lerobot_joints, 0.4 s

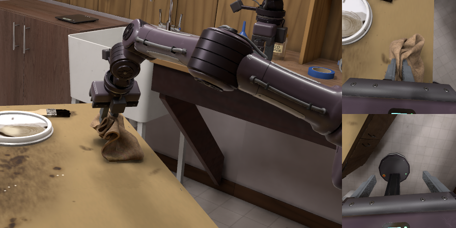R joints 153 31 -109 115 -84 54 167, 360 -110 1165, 0 0 -100, 0 -100 0, 110. L joints 111 20 -115 68 -48 21 104, 690 50 1004, 35 -35 -87, -71 -71 0, 13. Torso joints 684. Camera 105 1173 1492, 33 -88 -34, -92 -38 11
{"right_j1.pos": 153.4, "right_j2.pos": 31.1, "right_j3.pos": -109.4, "right_j4.pos": 114.8, "right_j5.pos": -83.9, "right_j6.pos": 54.4, "right_j7.pos": 167.2, "right_grip.pos": 100, "left_j1.pos": 110.8, "left_j2.pos": 20.1, "left_j3.pos": -115.4, "left_j4.pos": 68.4, "left_j5.pos": -48.3, "left_j6.pos": 20.7, "left_j7.pos": 103.6, "left_grip.pos": 12, "t1.pos": 684.2}

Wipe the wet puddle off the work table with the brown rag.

{"right_j1.pos": 153.4, "right_j2.pos": 31.1, "right_j3.pos": -109.4, "right_j4.pos": 114.8, "right_j5.pos": -83.9, "right_j6.pos": 54.5, "right_j7.pos": 167.1, "right_grip.pos": 100, "left_j1.pos": 111.1, "left_j2.pos": 17.6, "left_j3.pos": -117.0, "left_j4.pos": 66.0, "left_j5.pos": -46.8, "left_j6.pos": 22.2, "left_j7.pos": 104.8, "left_grip.pos": 6, "t1.pos": 683.6}
